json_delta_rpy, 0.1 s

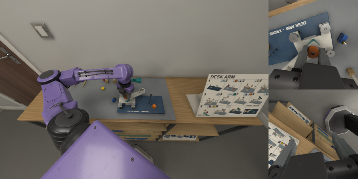R 391 -335 301, 0 0 -100, -99 10 0, 94. L 365 272 115, -1 -1 -100, -10 100 0, 30. Base. Head 34 52. Camera 113 42 614, 52 34 -78, 56 -83 0

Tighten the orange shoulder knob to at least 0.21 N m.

{"left": {"position": {"x": -0.3, "y": -0.2, "z": 0.0}, "rotation": {"roll": 0.1, "pitch": 0.1, "yaw": -12.6}, "grip": 0.01}}
